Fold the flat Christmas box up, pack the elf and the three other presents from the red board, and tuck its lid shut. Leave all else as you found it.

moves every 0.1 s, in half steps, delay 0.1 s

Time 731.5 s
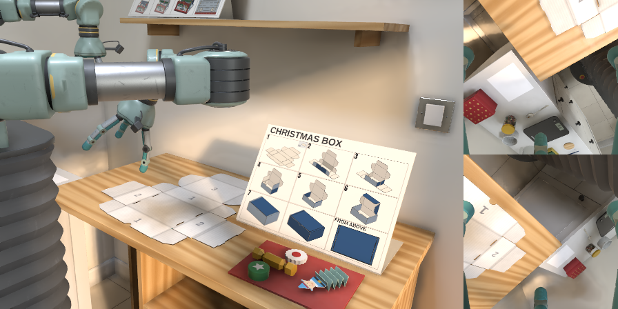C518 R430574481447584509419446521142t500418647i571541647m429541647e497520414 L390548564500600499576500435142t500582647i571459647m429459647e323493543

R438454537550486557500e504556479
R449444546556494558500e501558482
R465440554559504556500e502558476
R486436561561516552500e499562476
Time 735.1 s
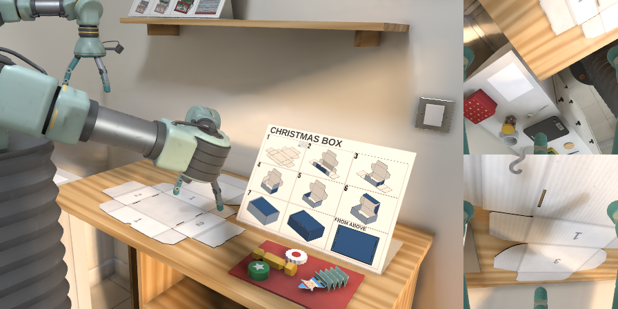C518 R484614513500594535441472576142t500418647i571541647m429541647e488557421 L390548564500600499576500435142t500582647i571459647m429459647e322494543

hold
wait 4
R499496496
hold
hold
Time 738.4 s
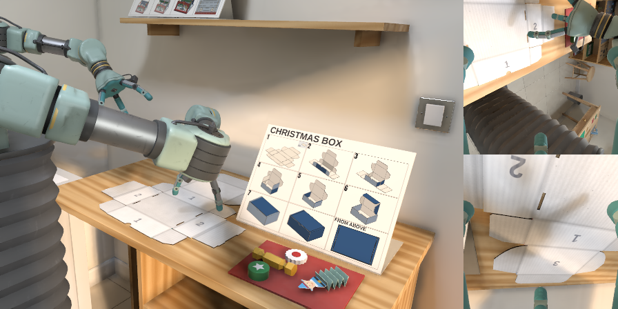C518 R484614512500594534441473576142t500418647i571541647m429541647e488556421 L429563532562563454574433507142t500582647i571459647m429459647e323514548

Re496502505 L557500492429434488500e498552504
L548508507425430494500e495554504
L540518523423426498500e498554501
L528532534422424503500e497554500
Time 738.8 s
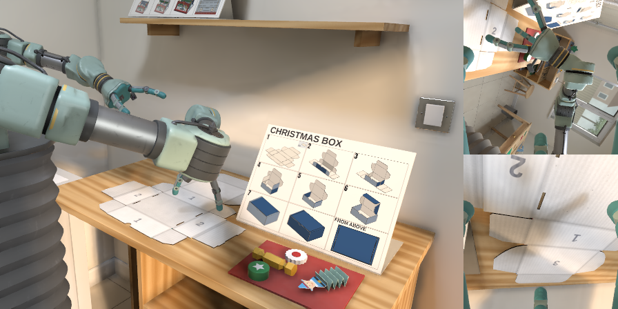C518 R484614512500594534441473576142t500418647i571541647m429541647e487556421 L438563530580542458559441554142t500582647i571459647m429459647e322520548

L518546544423422508500
L506560551424420512500
L494576555426420515500
L481588554430420520500
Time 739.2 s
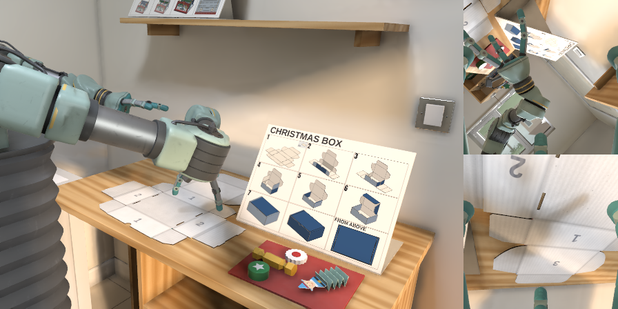C518 R484614512500594534441473576142t500418647i571541647m429541647e487556421 L443570538593531482526478594142t500582647i571459647m429459647e321528548

L470596553435422524500e501550494
L463600548442424526500
L460598540450430527500e510552493
L463590528459438528500e515544494
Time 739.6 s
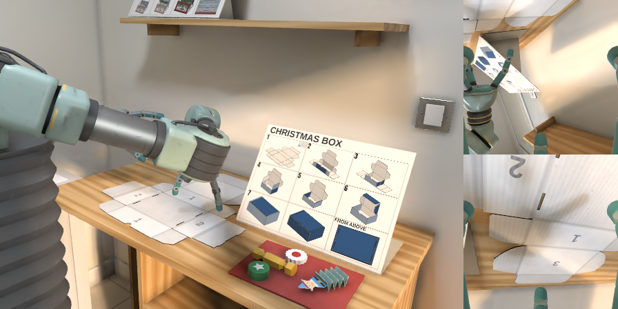C518 R484614512500594534441473576142t500418647i571541647m429541647e487557421 L439587549590542511480518596142t500582647i571459647m429459647e320536547

L468580517466448531500e522542493
L473568508471458532500e530540493
L482556499477468532500e531540492
L487546490478476531500e536538491
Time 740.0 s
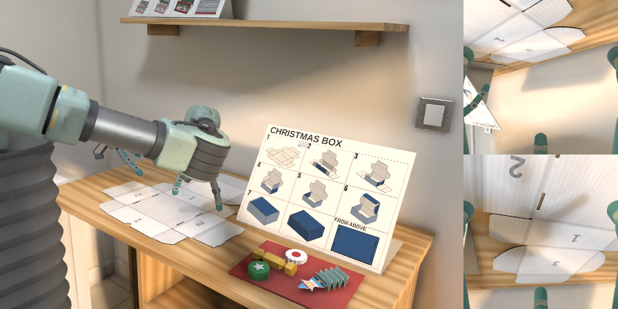C518 R484614512500594534441473576142t500418647i571541647m429541647e487557421 L432602554575561527446532578142t500582647i571459647m429459647e322544546

L494536479480484530500e536536491
L497528472480492527500e537536490
L500520467479498526500e537534490
L502516463480504523500e534532489
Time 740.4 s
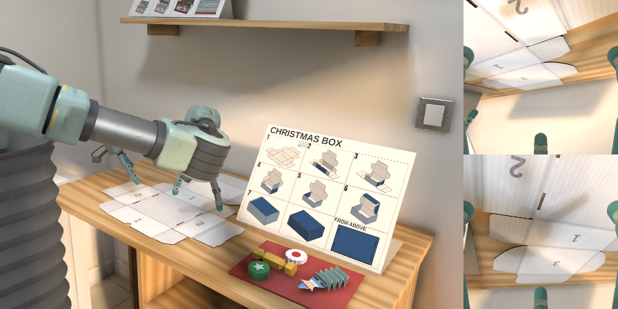C518 R484614512500594534441473576142t500418647i571541647m429541647e487557421 L430611551558578525432530567142t500582647i571459647m429459647e328551544

L503512460480506520500e533530488
L503508458480508517500e530530487
L502504459482510516500e529526488
L503502460482512513500e524524489
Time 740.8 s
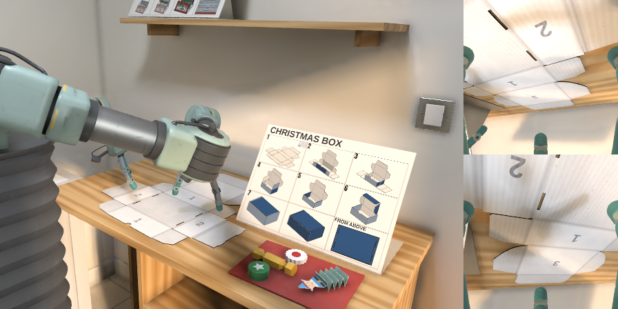C518 R484614512500594534441473576142t500418647i571541647m429541647e487556421 L431613544549586513430529565142t500582647i571459647m429459647e332556542

L502500463483512510500e523520490
L502498469486510508500e518518491
L500498473488508507500e517514492
L499496478491506504500e512512493
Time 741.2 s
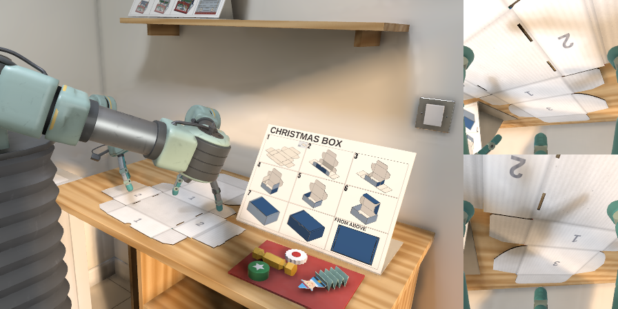C518 R484614512500594534441473576142t500418647i571541647m429541647e487557421 L431614538544590503433531567142t500582647i571459647m429459647e335559541

L500496483492506503500e511508494
hold
L500498493
hold
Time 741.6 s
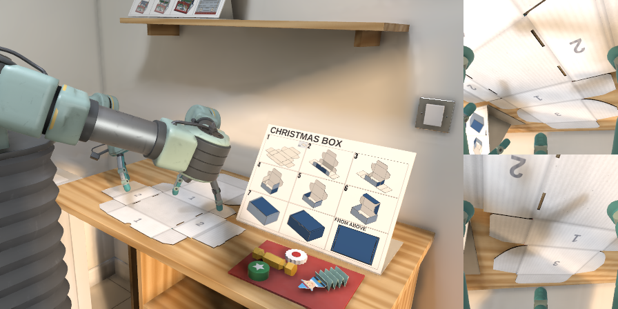C518 R484614512500594534441473576142t500418647i571541647m429541647e487556421 L431614535542591497434533568142t500582647i571459647m429459647e336560540

hold
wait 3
L498494497
hold
L498494497
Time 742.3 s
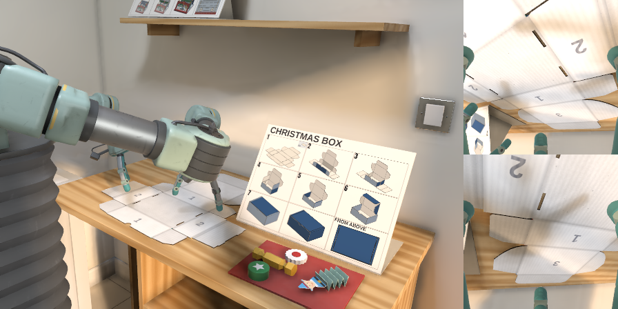C518 R484614512500594534441473576142t500418647i571541647m429541647e487556421 L431614535542591497434533568142t500582647i571459647m429459647e336560540

hold
hold
R509496498t500505500i496498500m504498500 L500496520t500495500i496503500m504503500
R518496501t500509500i492496500m508496500 L500496543t500491500i492505500m508505500
R527496502t500511500i490494500m510494500 L500496560t500489500i490506500m510506500
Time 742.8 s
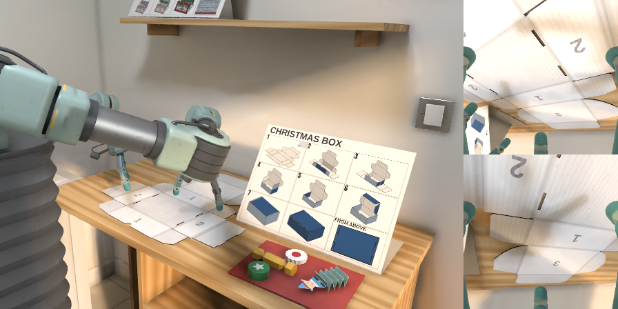C518 R485614512500594534441473576137t500423647i566538647m434538647e487556421 L431613538542591497434533568137t500577647i566462647m434462647e336560540

R530498503t500510500i491495500m509494500 L501498564t500490500i490505500m510505500
R528498501t500507500i491495500m509494500 L501498564t500493500i490505500m510505500
R528496501t500505500i491495500m509495500 L501496564t500495500i490505500m510505500
R528496501t500505500i491494500m509495500 L501494564t500495500i490506500m509506500
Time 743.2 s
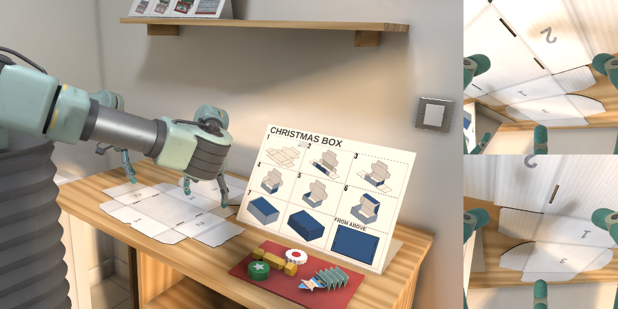C518 R490614513500594534441473576114t500434647i556533647m444532647e487556422 L431614548542591496434533568113t500566647i555468647m445468647e336559540

R528496501501500502500t500506500i491494500m510495500 L501494564t500494500i490506500m509506500
R530496503t500507500i491494500m510495500 L501496562t500492500i490506500m510506500
R527496502t500508500i490495500m510495500 L502498559t500492500i490506499m510506500
R518496501t500508500i490495497m510494497 L500496540t500491500i491505497m509505497
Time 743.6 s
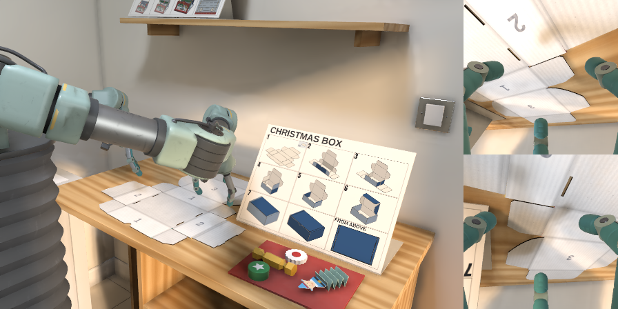C518 R495614513499594534441472576091t500442647i545525647m456526647e487555422 L432613559542591496434533568089t500558647i543475647m456475647e339557541

Rt500508500i496498500m504497500 L500496520t500491499i496503498m504502499
Rt500508499i496498497m504498497 Lt500492500i497502498m503502498
Rt500509498m502499498 Lt500490497m502501498
Rt500503500i493496498m506496498 Lt500493499i489506496m512507495
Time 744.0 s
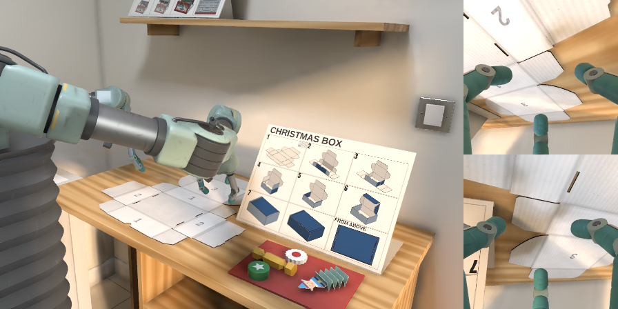C518 R497614514499594534441472576073t500452646i537522645m464521645e487555423 L432613563542591496435533568071t500547647i536479644m463479645e341556541

Rt500514498i481489493m518489493 Lt500497499i500500499m500500499
R499502498t500507499i495497499m505497499 L499502498t500499498
R501522502t500513497i491494497m510495497 L500522500
R502546503t500496499i511506503m489506503 L502546503
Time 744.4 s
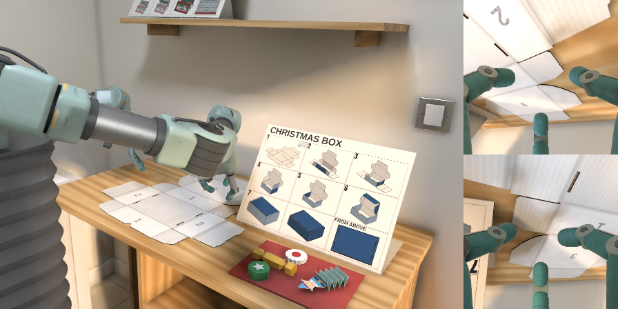C518 R497615514499594534441472576047t500465644i525515641m475515641e487555423 L432614563542591497434533568065t500541643i535480643m465480643e341557540

R504564505t500494499 L504566505i501499501
R502570503 L505570506
R501562502499498498500 L502562503
R499548498 L499546498
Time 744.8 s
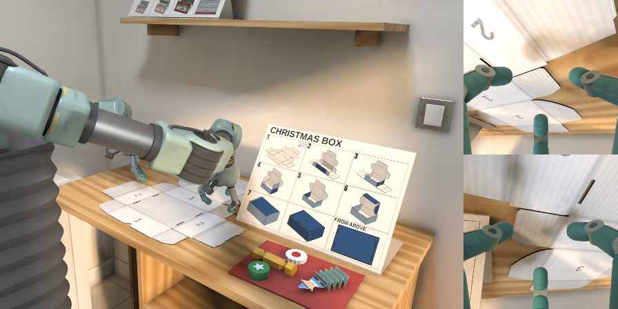C518 R498627515499594534441472576065t500459643i535520643m465520644e483561426 L433626565542591496434533568067t500541643i536479644m464480643e344562537

R489526496m499501500 L492526493
R477510492500500500500 L486510485
R466504481 L477502470t500501501
R460504467 L467502460
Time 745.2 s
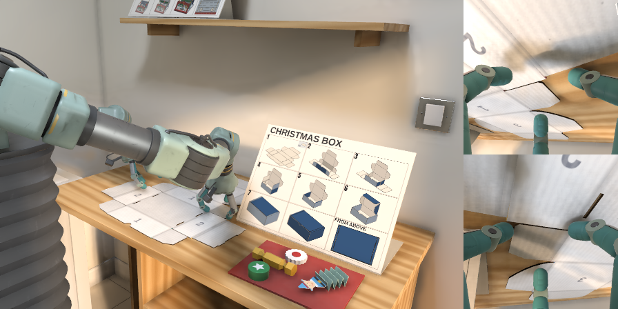C518 R496630515499594533440473575065t500460643i535520644m464521644e482562427 L432629563542591497435533568066t500540642i536479644m464480643e344564536

R459504458t500498501 L462502456
R458502454t500497501 L460500453t500503501
R458502451t500496501 L460502453
R460502453 L461502454
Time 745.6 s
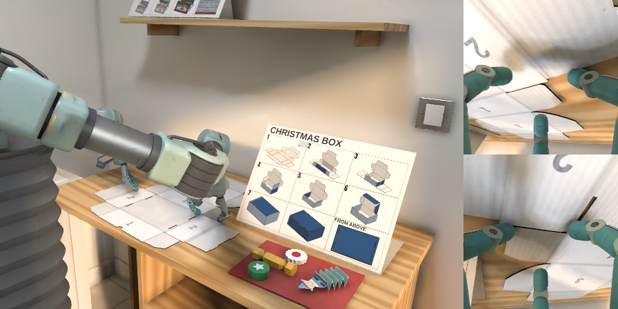C518 R489630508500594533440473575065t500461643i535520644m464521644e485565418 L425629556542591497435532568066t500540643i536479644m464480643e333566537

R471504464t500495501 L470502467t500503501
Lt500504501
Rt500495502
hold
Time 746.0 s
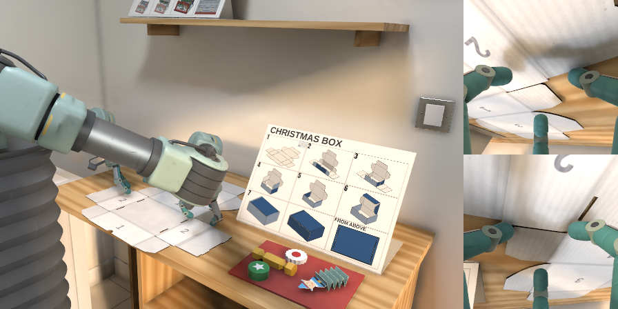C518 R486630504500594533440473575065t500460643i535520644m464521644e486565414 L422629552542591497435533568066t500540643i536479644m464480643e329566537

hold
R503474498498492501500t500493503i501501501m499501501 L492458489501500502500t500502501i499501500m501500500
R506446501496480498500t500492504i502501502m499501502 L485420476504502502500t500496500i494504499m507504499
R501436504492462493500t500493503 L468410437517508502500t500486496i484510495m516509495
R485448506490448490500t500501500m499500501 L452438393529514506500t500480493i477513491m522513491
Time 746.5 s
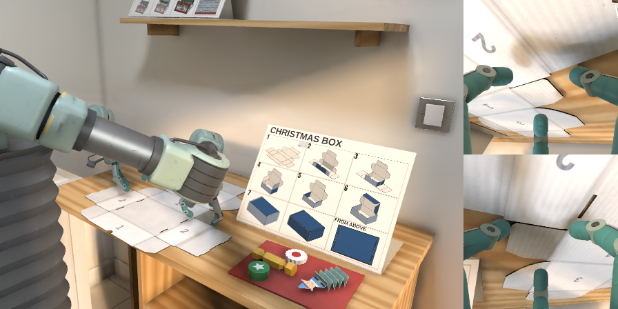C518 R486627504498595532437474573071t500454646i537521645m463521645e487563414 L421624551542591498435532569064t500541644i534480644m466480643e328563539

R472470509487438490500t500504499 L438470361539520508500t500504498i503498497m496498497
R466482511484434489500t500501500i499499501m501499501 L438484351542522509500t500507500i507496500m493496500
R467488512484434489500t500502500i501501501m500500501 L445494346543522510500t500506498i510494498m490494498
R465492514484432489500t500501500m499501501 L459502346542522509500t500502498i505497497m496497498
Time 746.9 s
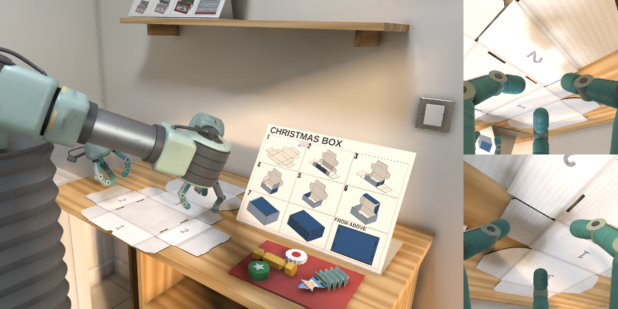C518 R483620505495597524415483550071t500455646i537521646m463521646e487558420 L412616532538592512441514579046t500534640i526485639m474485638e321561540

R466492515486434488500t500501500 L493510348542520509500t500500498i502499499m499500499
R465494514486434488500 L528518351542520509500t500495496i494504496m507504496
R464494515485434486500 L562524356544520509500t500498497i499500499m501500499
R462494513485434486500t500499500i501500500 L573526368542520509500t500496497i496502498m504502498
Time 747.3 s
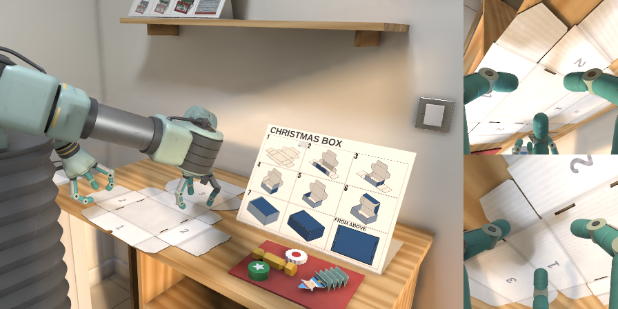C518 R477619508494599513401492514072t500456646i538522646m462522647e483556429 L409618507536588530451491587049t500533637i528484636m472484636e335570535

R462494513485434486500 L556518408532516506500t500503499i503498500m496498500
R464494512486438488500 L528508451t500503500
R473494508490456493500m499500500
R482496503495476496500 L498496497500500500500i502499500
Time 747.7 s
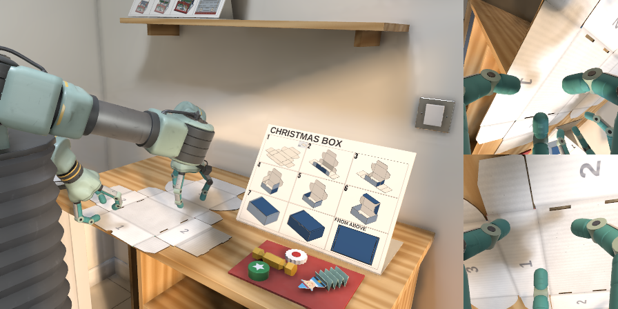C518 R471619510498600503403499475073t500455646i539522646m462522647e478554439 L419621490536582543460472587049t500533634i528484635m472484634e358579521

L497496500
hold
hold
hold
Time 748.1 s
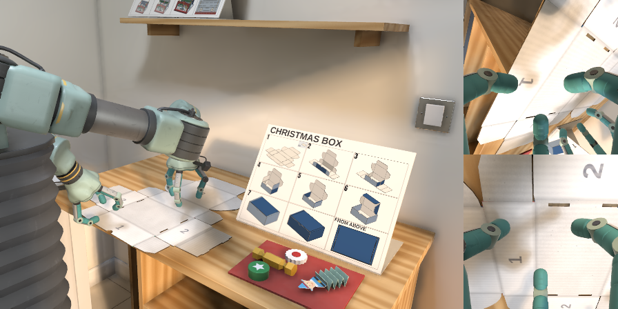C518 R469619511500600500406500465073t500455646i539522646m461522647e477554440 L419621489536583543460472587052t500534635i529483635m471483634e359579521

Rt500494502i505503502m495503502
Rt500484503i515509503m485509503
Rt500473502i525515501m475515501
Rt500470498i526515498m474515498
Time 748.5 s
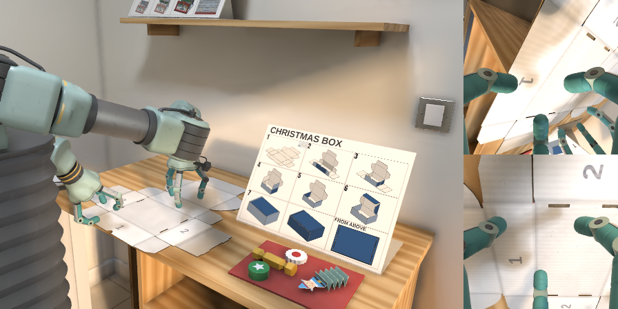C518 R469619511500600500406500465088t500448649i545526649m455526649e477554440 L419621489536582543460472587052t500534635i529483635m471483634e359579521

Rt500481497
Rt500490498
Rt500497499i503502499
hold
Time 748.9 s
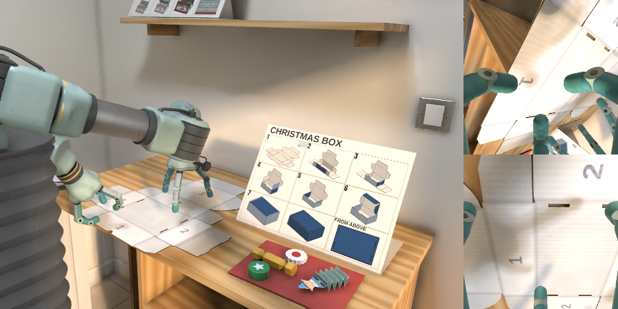C518 R469619511500600500406500465142t500418647i570540647m430540647e477554440 L419621489536583543460472587052t500534635i529483635m471483634e359579521

Rt500506500i496498500m503498500 L497500500
Rt500513500i490494500m510494500 L497514500
Rt500512500i490494500 L498532501
Rt500509499i491495499m509495499 L501544502
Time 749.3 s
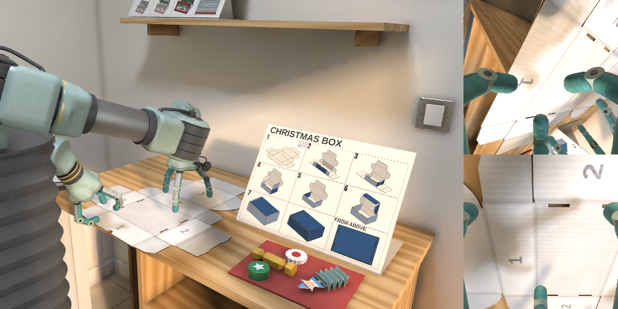C518 R469619511500600500406500465135t500425647i565538647m434538647e477554440 L419622490536582543460471587052t500534635i529483635m471483634e358580521

R497500500t500506500i491495500m509495500 L501550502500502500500
R496518498t500505500i490494500m509495500 L500550503
R495538496t500505500i489494500m510495500 L501546504
R494554495500502500500t500506500i490494500m509495500 L506532511
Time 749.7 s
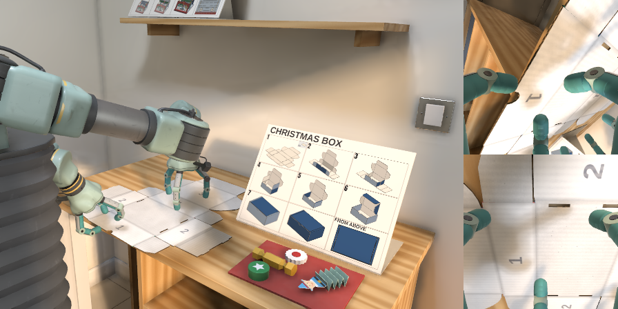C518 R469620511500600500406500465110t500436647i553531647m446531647e476554441 L419631490536583543461471588052t500534635i529483635m471483634e356582520

R494558495t500507500i490494500m510495500 L512514516
R495548496t500508500i496498500m509495500 L515500516
R496536495t500508500i496498500m504498500 L514496515
R498526497t500509500i497498500m503498500 L509496508
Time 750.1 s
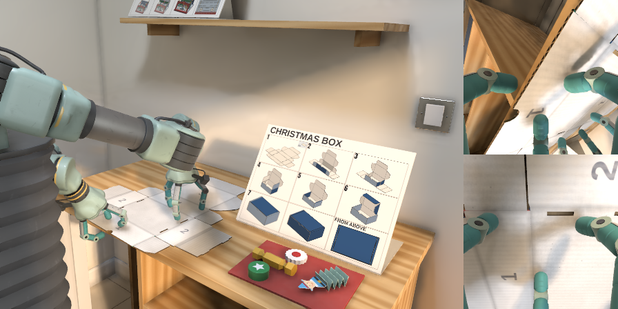C518 R469630510500600500406500466085t500445647i542524647m459524647e473560440 L421635493536583543461471588052t500534635i529483635m471483634e356581521

R498524497t500508500
Rt500506499i486492498m513492498
R499524496t500520496i469482491m529483491
R499524496t500533491i455475481m543475480
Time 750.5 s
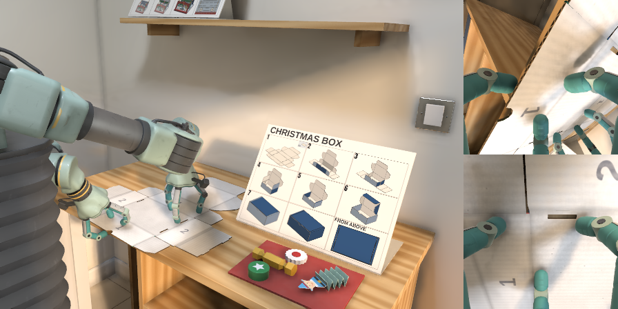C518 R468631511499600501406500466076t500452646i541523646m463521646e472561441 L422635493537582543461472588052t500534635i529483635m471483634e356580522

Rt500533490i466481484m531482484
Rt500489504i523514508m475514508
Rt500472509i531519513
Rt500464510i529517510m471518510
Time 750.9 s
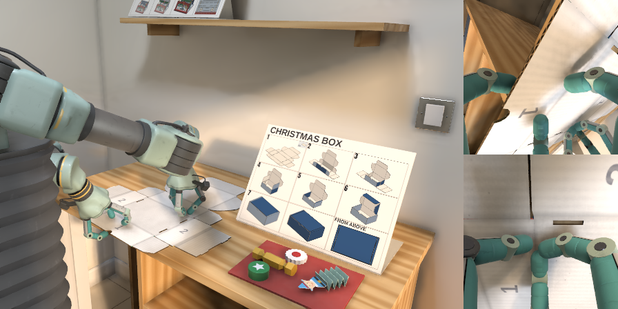C518 R469633511501600501406501466011t500482637i510505637m490505637e472562441 L423635494536583543461472588052t500534635i529483635m471483634e356580522

Rt500468505i521513504m480512504
Rt500474502i517511503m485510502 L501498502
Ri515510502m487508501 L500488500
Rt500485499i513508502m490506501 L499474498
